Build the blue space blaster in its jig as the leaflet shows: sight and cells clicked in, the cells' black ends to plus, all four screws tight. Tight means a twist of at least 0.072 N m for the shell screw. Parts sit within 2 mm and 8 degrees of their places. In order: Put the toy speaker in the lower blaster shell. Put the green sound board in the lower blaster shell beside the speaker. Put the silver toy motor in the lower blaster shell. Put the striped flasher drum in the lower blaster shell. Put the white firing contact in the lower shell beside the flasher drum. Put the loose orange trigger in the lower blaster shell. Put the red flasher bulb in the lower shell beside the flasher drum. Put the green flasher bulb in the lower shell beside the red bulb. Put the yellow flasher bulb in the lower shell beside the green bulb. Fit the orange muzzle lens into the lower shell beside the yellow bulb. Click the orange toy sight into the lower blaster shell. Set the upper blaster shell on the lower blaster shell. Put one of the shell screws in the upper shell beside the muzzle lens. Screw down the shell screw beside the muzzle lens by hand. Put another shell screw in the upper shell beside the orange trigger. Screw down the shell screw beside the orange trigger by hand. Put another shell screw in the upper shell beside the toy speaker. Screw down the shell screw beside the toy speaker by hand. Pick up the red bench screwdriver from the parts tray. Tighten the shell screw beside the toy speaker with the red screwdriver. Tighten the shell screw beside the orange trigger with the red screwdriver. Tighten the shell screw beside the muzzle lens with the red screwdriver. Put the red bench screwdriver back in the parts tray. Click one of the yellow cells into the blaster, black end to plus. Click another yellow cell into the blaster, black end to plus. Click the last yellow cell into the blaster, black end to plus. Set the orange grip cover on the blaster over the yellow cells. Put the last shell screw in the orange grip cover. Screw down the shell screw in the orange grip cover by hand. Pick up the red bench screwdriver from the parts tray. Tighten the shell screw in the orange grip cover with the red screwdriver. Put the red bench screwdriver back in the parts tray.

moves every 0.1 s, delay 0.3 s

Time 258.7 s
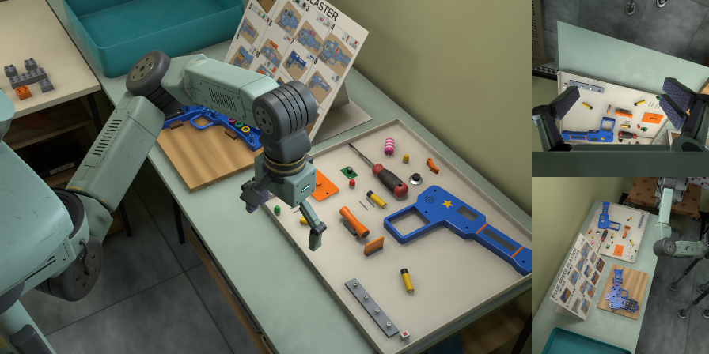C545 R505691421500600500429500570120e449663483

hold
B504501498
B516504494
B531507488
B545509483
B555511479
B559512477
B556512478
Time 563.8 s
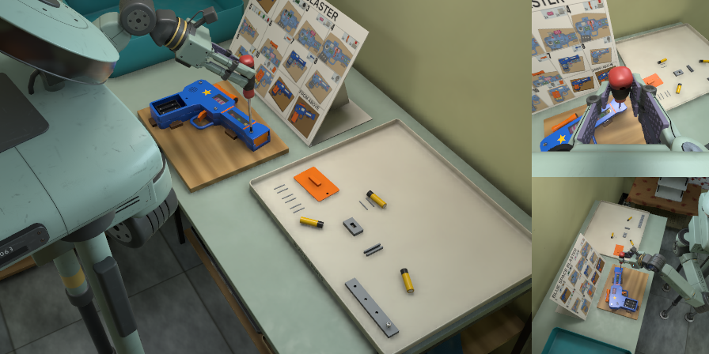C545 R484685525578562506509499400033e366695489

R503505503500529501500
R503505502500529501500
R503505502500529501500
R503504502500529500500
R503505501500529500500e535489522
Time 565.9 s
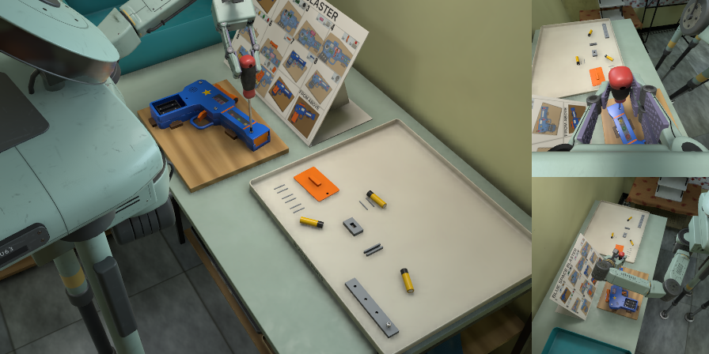C545 R486685528522562425404499471033e407676519

hold
R499499500500496500500
R498500500500491500500
R498499500500490500500
R499499500500492500500
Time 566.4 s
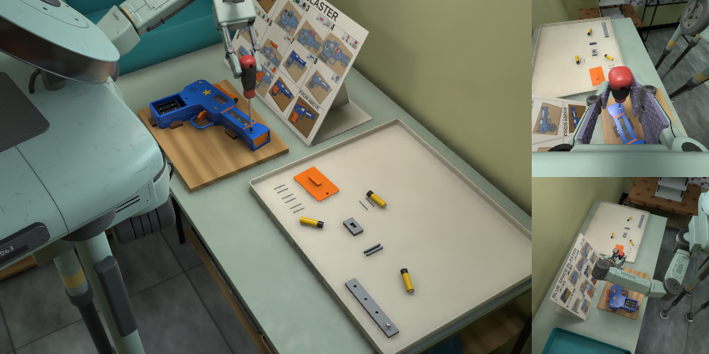C545 R486685528522562425404499471033e407675519

R500498500
R500495500
R502489499501499501500
R506483496504499502500e505482497
R521480488511499505500e512469495
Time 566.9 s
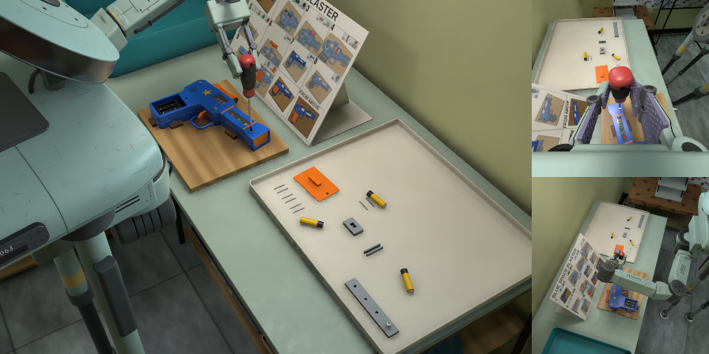C545 R486684528532562429409499459033e401675516

R537483480517498508500e521460494
R548492473521497510500e526461494
R551502471523495511500e531472498
R552509471523494511500e538487505
R552513472522493511500e547494508
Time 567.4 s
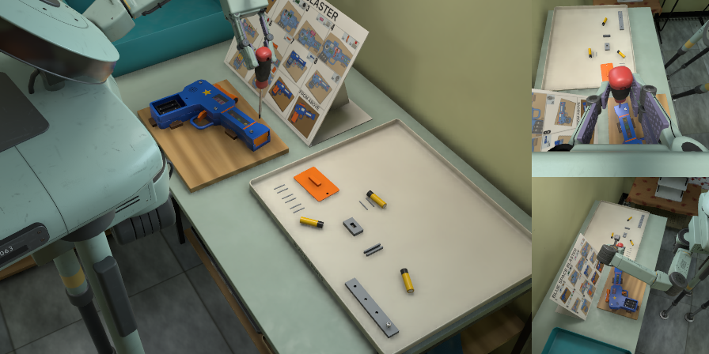C545 R497676522527577442410498456033e406663515

R551516472521493511500e555494506
R551519471522494511500e563495503
R549522473521495512500e568494497
R548525474521496512500e572494490
R548529475522498513500e575492481
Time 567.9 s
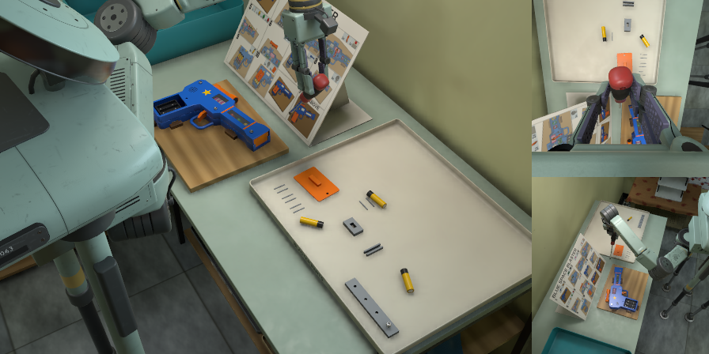C545 R524682508511597479416498446033e429654517

R546533477523500513500
R544537480523502513500
R540540483522504513500
R534542488520505512500
R527542492517505509500
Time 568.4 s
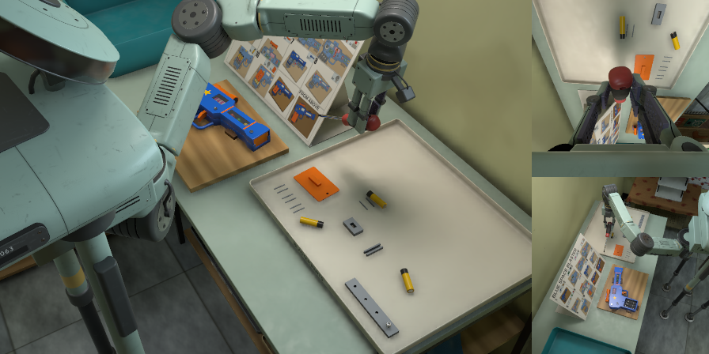C545 R549697495486597518418499443033e468650510

R519539495512504506500
R514537496509503504500e525514485
R509536498506502503500e517513490
R505533499503501502500
R502528500501501501500
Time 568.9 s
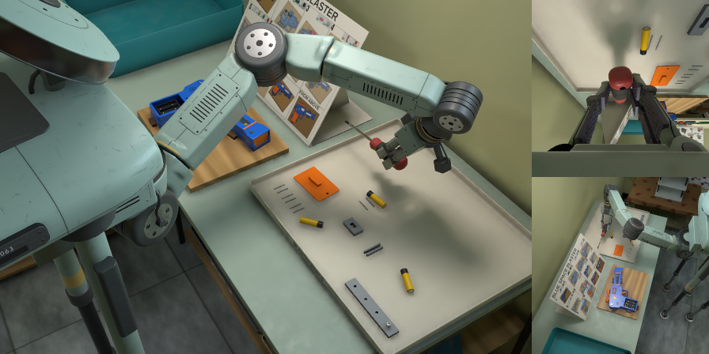C545 R563715490473585545415500448033e496657496

R501522500
R500515500
R500511500
R499507500
R499504500
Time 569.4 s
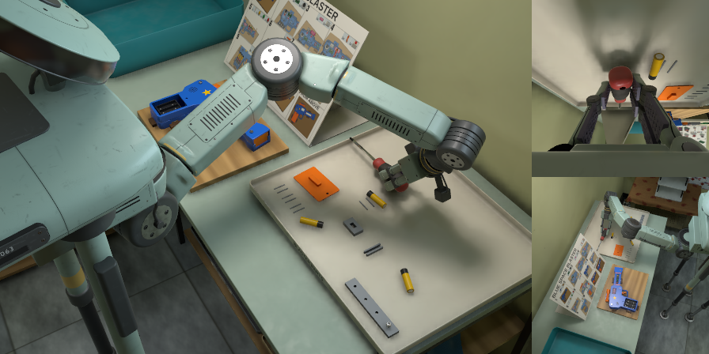C545 R566732490471581550413500450033e503664493

R500502500
R500501500
hold
hold
hold
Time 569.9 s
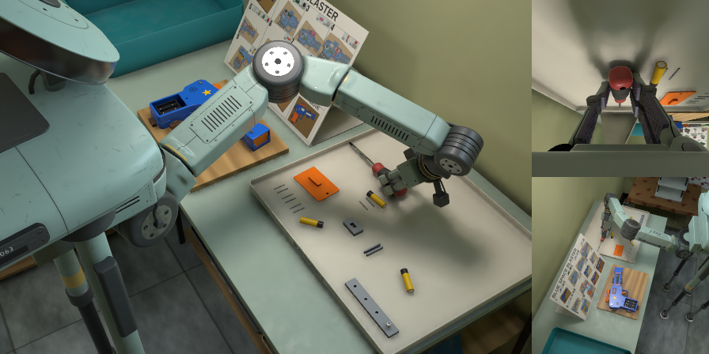C545 R566735490471581550413500450033e503665494

hold
R500500500500500500515
R500500500501500500513
hold
R500500500500500500500
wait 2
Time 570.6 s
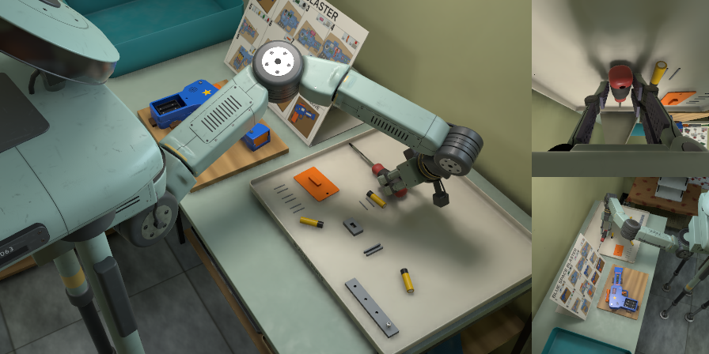C545 R566735490471581551413500450040e503665494

R500497500
R500492500
R500484500
R500477500
R500476500
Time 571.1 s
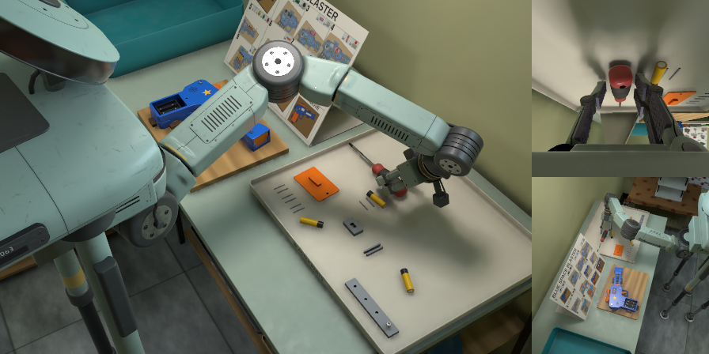C545 R566735490471581551413500450046e503665494

R500482500
R500490500
hold
hold
hold
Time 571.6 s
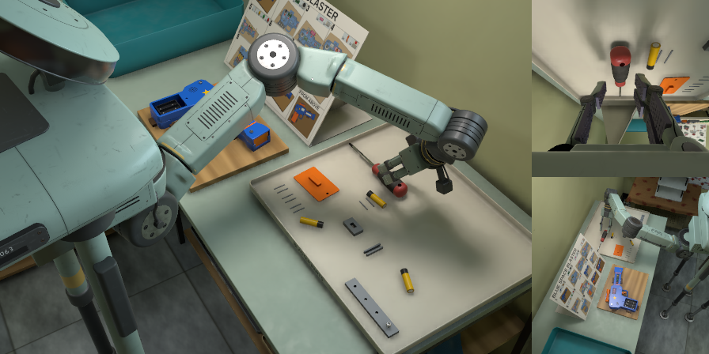C545 R566725490471581551413500450046e501660493

R498493499499499500480
R494485497498497499500
R480480491494492496500
R466482483490486493500
R455487478487481490500
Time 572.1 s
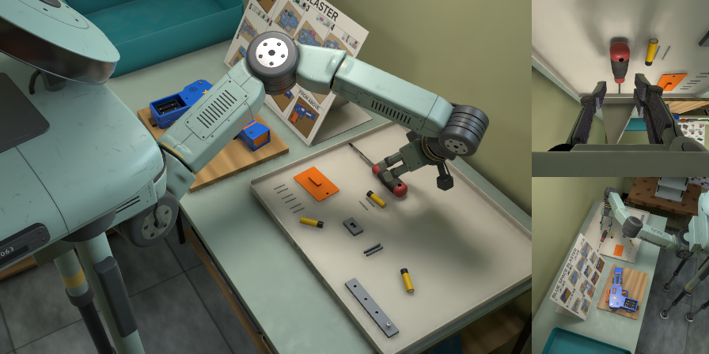C545 R566722489471582549414500449043e501659493

R449494474485478488500e449494536
R446500474485476486500e444507541
R448505474486476486500e444522542
R451508476487478486500e444523536
R455512478489480486500e444518527
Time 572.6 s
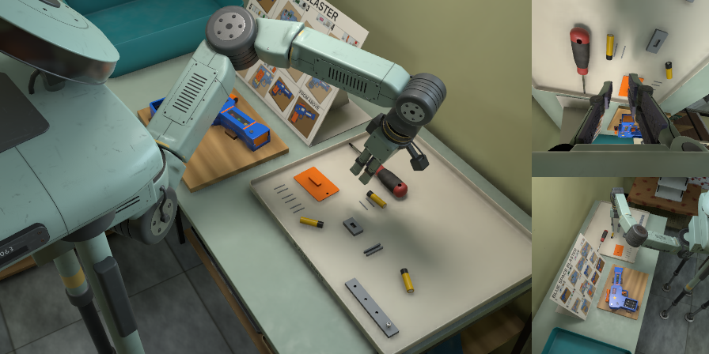C545 R545715479476594524432502426026e483653504

R463517482492484488500
R472522485494487491500
R483521491496492495500
R492516496498497498500
R498509499499499500500
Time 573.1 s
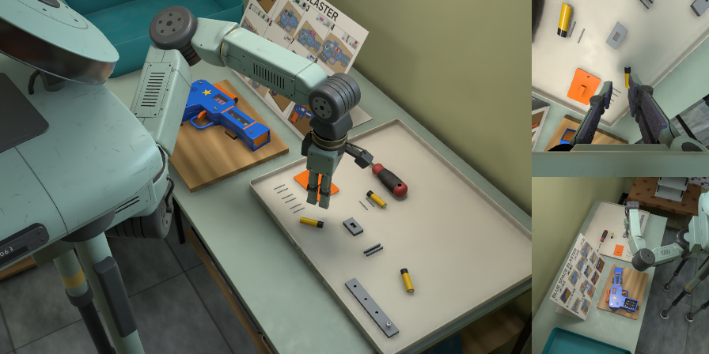C545 R523722467497600502462501408026e454661519

hold
hold
R500500500
hold
hold
hold
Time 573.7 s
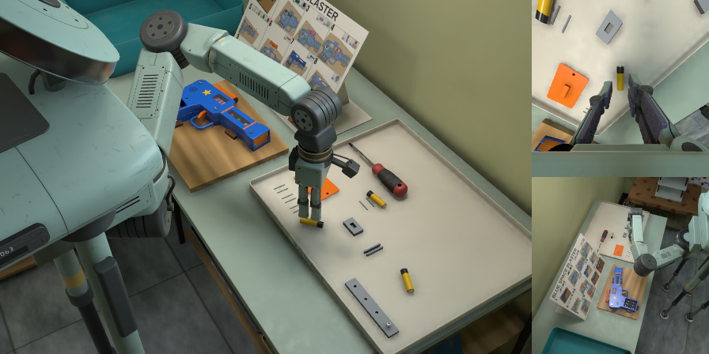C545 R520727465500600500467500406026e449664521

R500506500
R500512500500501500500
R500515500
R500515500
R500514500
R500512500
R500508500
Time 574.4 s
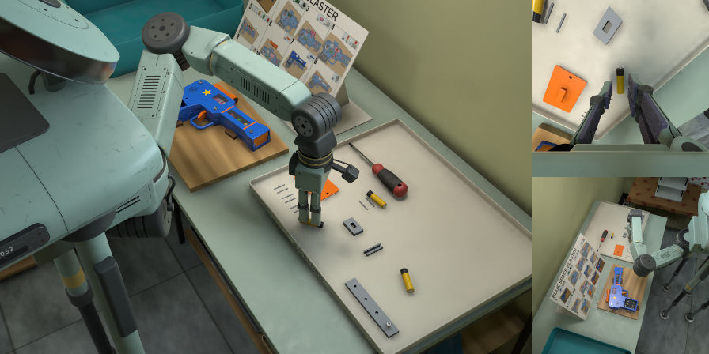C545 R520731466500600500466500406026e449666522

R500505500
hold
hold
R500500500500500500474
hold
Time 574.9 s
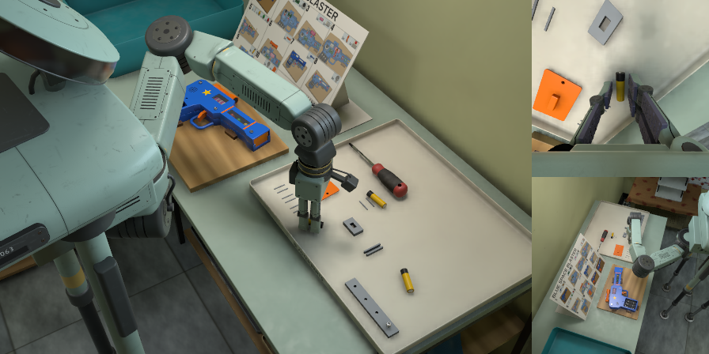C545 R520737465500600500466500406026e450668523

hold
hold
hold
hold
hold
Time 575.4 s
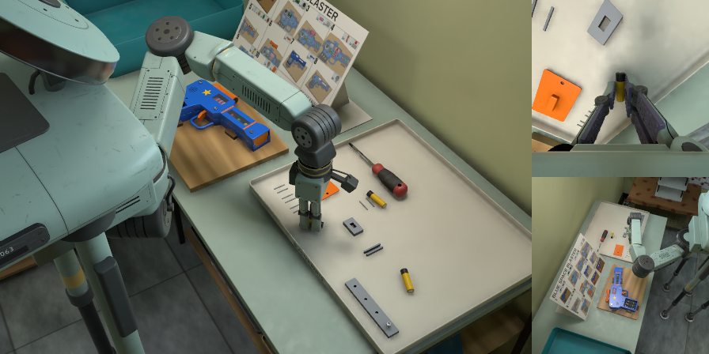C545 R520737465500600500466500406014e450668523

hold
R500494500
R500488500
R500481501
R499478501
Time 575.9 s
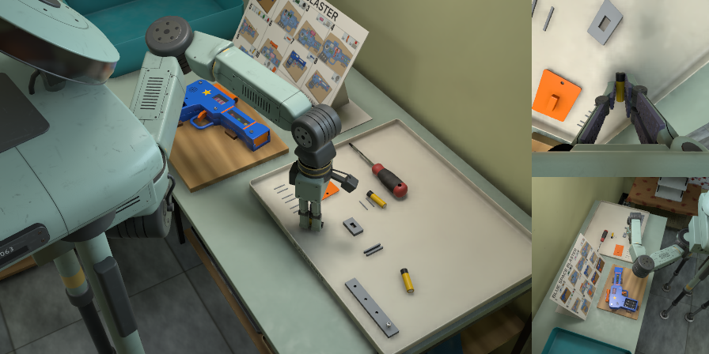C545 R520737465500600500466500406013e450668523

R500480500
R500487499
R500495500
R500498500
hold
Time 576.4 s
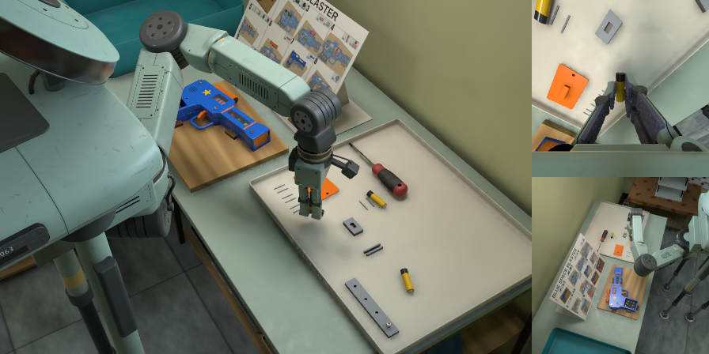C545 R520728466500600500466500406013e448665521

hold
R499491502501499500500
R496482506501498500500
R485474518503494500500
R474473531506490501500
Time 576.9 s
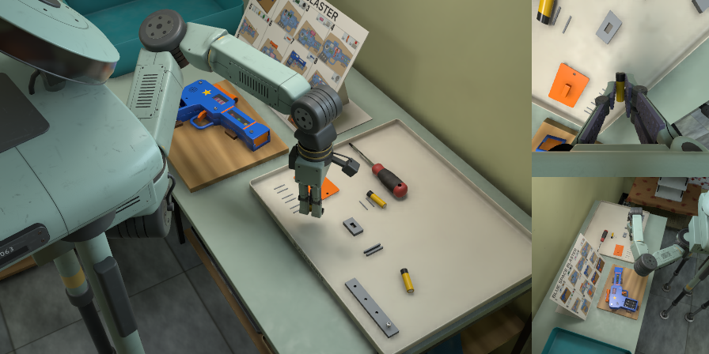C545 R519726466500600500466500406013e448664521

R465479541508487503500
R461488546509486503500
R459495549509485503500
R458498550509485503500
R457499551509485503500
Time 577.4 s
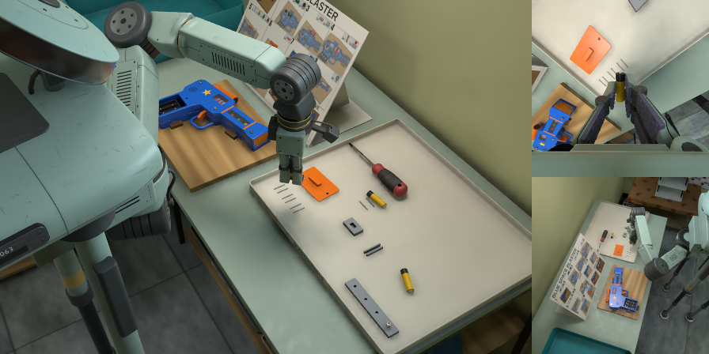C545 R507714480498600509481508402013e433658519

R456500550510486503500
R456500548509487502500
R456500548509488502500
R456500548509488501500
R455500548510488501500e460511479
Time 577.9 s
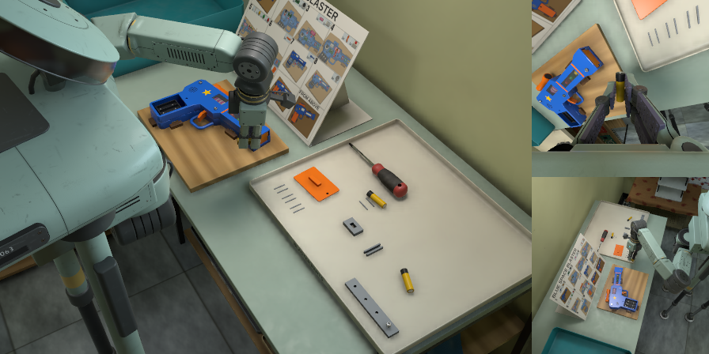C545 R487713502490597521504522402013e406658512

R454500547510488500500
R455500546510489500500
R454500547510489500500
R454501547510490501500
R459504542509491501500
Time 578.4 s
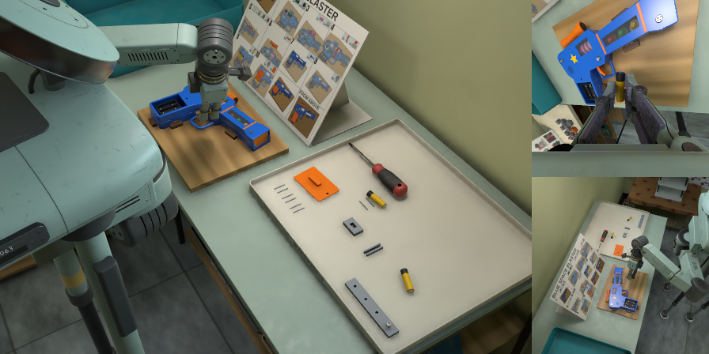C545 R463713527483593533524536410013e384664500

R464508536508492501500
R472514528507493500500
R482519519505496500500
R491520510503498500500
R497517504
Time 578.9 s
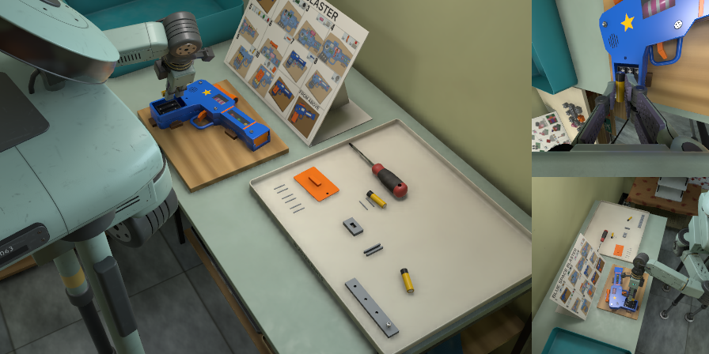C545 R439715550475586544540550423013e371668490

R500510501
R500504500
R500501500
hold
hold
